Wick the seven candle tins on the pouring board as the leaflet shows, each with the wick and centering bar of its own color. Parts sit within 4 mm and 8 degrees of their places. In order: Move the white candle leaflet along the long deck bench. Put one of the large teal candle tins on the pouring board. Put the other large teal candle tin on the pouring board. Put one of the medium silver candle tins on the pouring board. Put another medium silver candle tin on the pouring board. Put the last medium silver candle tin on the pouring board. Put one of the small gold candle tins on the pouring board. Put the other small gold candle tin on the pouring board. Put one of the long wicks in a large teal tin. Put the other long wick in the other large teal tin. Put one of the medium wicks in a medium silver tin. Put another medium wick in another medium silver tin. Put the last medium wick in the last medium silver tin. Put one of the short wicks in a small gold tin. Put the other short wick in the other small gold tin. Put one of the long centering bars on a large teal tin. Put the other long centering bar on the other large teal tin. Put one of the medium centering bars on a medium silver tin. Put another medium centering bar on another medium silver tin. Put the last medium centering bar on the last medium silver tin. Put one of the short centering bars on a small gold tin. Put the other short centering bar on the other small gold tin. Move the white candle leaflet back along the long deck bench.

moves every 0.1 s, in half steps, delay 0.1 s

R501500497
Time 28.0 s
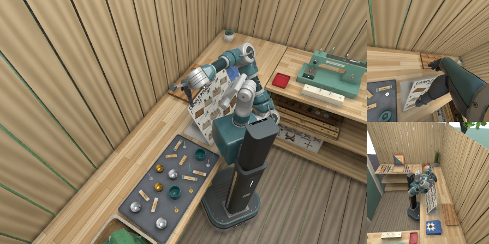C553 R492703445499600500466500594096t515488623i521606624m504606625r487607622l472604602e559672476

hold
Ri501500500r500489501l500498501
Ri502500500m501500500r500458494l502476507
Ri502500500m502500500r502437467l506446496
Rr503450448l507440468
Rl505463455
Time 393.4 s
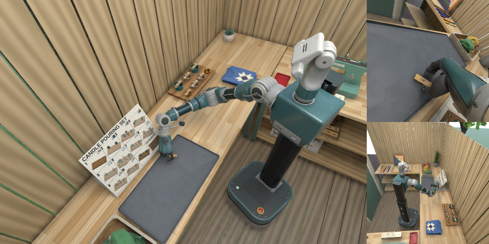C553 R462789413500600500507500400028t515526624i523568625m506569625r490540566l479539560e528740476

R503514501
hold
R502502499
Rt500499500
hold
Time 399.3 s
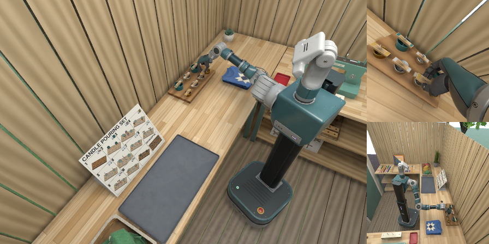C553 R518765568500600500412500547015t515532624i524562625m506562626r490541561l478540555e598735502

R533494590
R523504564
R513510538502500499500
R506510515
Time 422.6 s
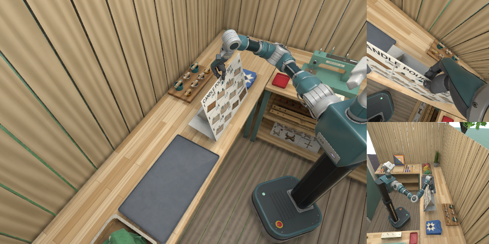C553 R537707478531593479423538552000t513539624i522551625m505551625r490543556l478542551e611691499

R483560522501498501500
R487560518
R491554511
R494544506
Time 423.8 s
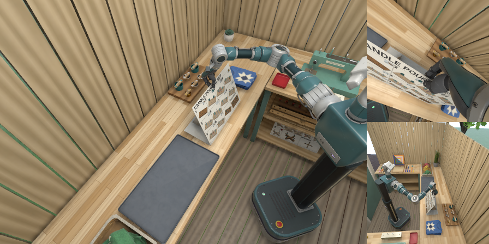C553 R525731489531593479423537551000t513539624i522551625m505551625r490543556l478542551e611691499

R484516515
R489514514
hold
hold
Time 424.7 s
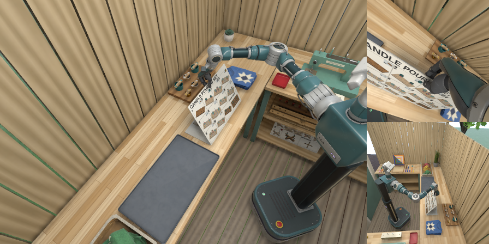C553 R521734492531593479423537551000t513538624i522551625m505551625r490543556l478542551e608689498

Ri500502500m500502500
Rt500500499i500503500m500503500
Rt500500499i500504500m500504500
Rt501494499i500510500m500510500r500498504l500499503
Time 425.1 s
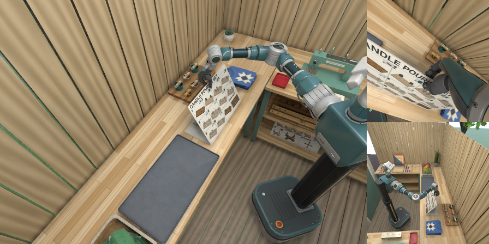C553 R521735493531593479423537551004t513534624i522553625m505553625r490543556l478542551e608689498

Rt502488499i501514500m500514500r500499503
R504498499t502488500m501511501r500498507l501498506
Rt501495501r500500504l501499503
Rt500501500i501502500r500500504
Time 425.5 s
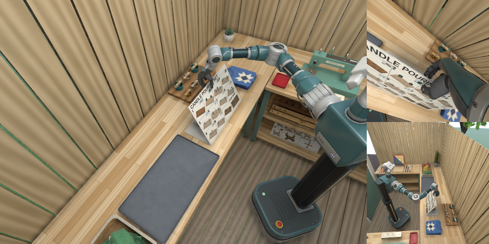C553 R521735493531593479423537551030t515522624i523567625m506567625r490541561l478540555e608689498

Rt500503500m500501500r500500502l500500502
R501488499t500502500r500500502
R500470500r500500502
R496448501t500494500i500507500m500507500l501500502
R493432504t500488500i500512500m500512500r500499501
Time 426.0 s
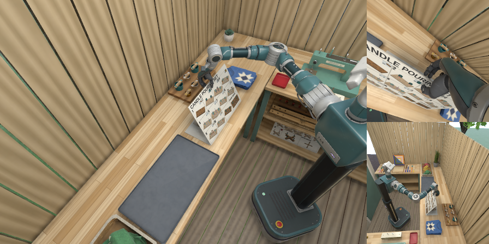C553 R520731493531593479423537551029t515525624i524568625m506569625r490541565l478540558e608688498

R490420504t500484500i500516500m500516500
R491418506t500483500i500517500m500517500r500499501
R493418504t500482500i500517500m500517500
R494424506t500484500i500517500m500517500
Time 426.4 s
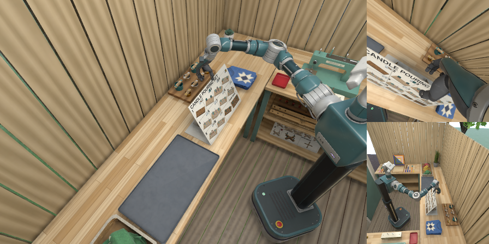C553 R518718494531593479423537551062t515509624i524585625m506586626r490540566l479540559e604683497

R494436503t500485499m500515500
R496454501i500506500e482482490
R500472500t500495499i500504499
hold
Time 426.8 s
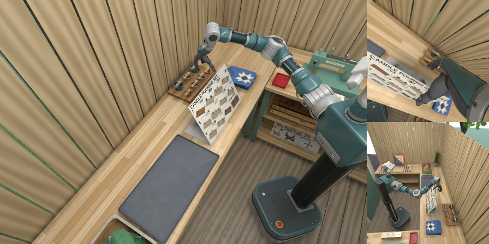C553 R517705495531593479423537551096t515489623i524603625m506605626r490540566l479540559e601677494

hold
hold
hold
hold
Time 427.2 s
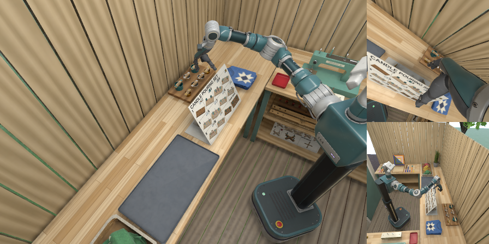C553 R517703495531593479423537551096t515487623i524606624m506606626r490540566l479540559e600677494

hold
hold
hold
hold
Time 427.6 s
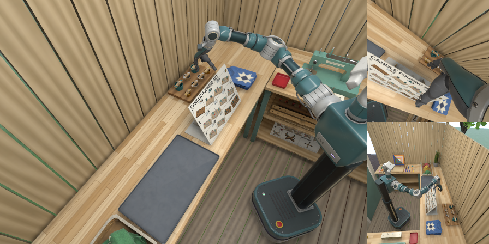C553 R517703495531593479423537551096t515488623i524606624m506606626r490540566l479540559e600677494

hold
hold
hold
hold
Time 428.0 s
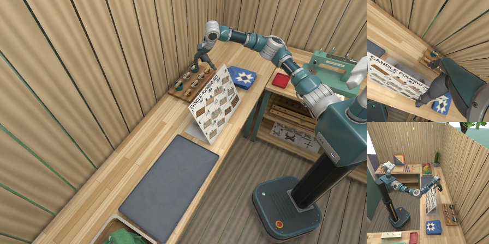C553 R517703495531593479423537551096t515488623i524606624m506606626r490540566l479540559e600677494

done
